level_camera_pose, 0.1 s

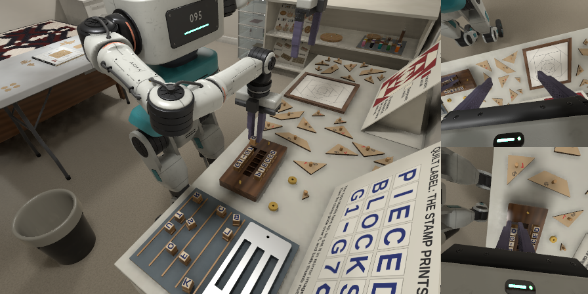R 94 533 631, 0 100 0, 84 0 -54, 18. L 286 350 904, 0 100 0, 63 0 77, 128. Base. Camera 1387, -3 67 74, 100 4 0
R523633408500600500584500446018 L571587476500600500563500577128 B500500500

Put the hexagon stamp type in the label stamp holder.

R523636408500600500584500446010
